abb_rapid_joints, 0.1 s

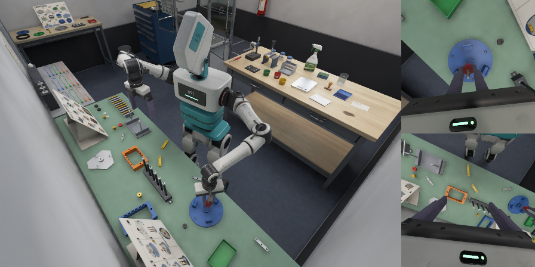R joints 126 25 -91 83 -58 107 -117, 428 -106 1235, 0 0 -100, 0 100 0, 128. L joints 103 53 -114 79 -80 77 -111, 526 381 940, 0 1 -100, 71 -70 0, 28. Torso joints 401. Base. Camera 952 636 1935, -57 -41 -71, -58 82 0
T_ROB_R: MoveAbsJ [126.3,24.6,-91.2,83.3,-58.0,106.9,-116.8], vmax, fine, tool0;
T_ROB_R: g_MoveTo 128.0;
T_ROB_L: MoveAbsJ [102.5,53.1,-114.4,79.2,-80.1,77.4,-111.0], vmax, fine, tool0;
T_ROB_L: g_MoveTo 27.6;
Set_torso [400.9];
Set_base [0.0,0.0,0.0];

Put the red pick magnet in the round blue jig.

T_ROB_R: MoveAbsJ [126.4,24.6,-91.2,83.3,-57.9,106.9,-116.8], vmax, fine, tool0;
T_ROB_L: MoveAbsJ [101.3,52.3,-114.1,79.0,-80.1,76.5,-110.3], vmax, fine, tool0;
T_ROB_L: g_MoveTo 24.0;
